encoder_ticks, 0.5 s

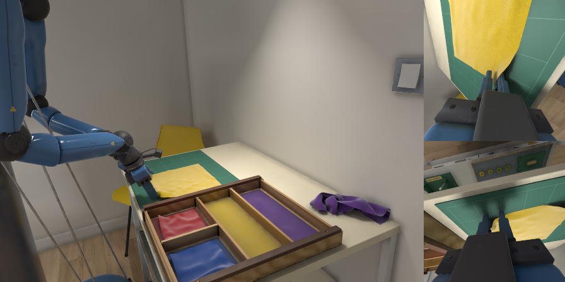R joints -32 -19 98 -9 -61 -144, 347 -87 812, 34 4 -94, 0 100 5, 22. L joints -39 -21 93 -36 -44 -31, 371 93 814, 64 0 -77, -77 1 -64, 14. Torso joints 810. Base. Camera 195 -1021 1286, 37 88 -31, 91 -41 -7
1686,1837,3158,1941,1354,405,22,1600,1805,3102,1642,1547,1694,14,810,0,0,2048

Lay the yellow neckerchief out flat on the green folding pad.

1679,1826,3176,1939,1347,412,22,1592,1797,3113,1644,1540,1699,14,810,0,0,2048
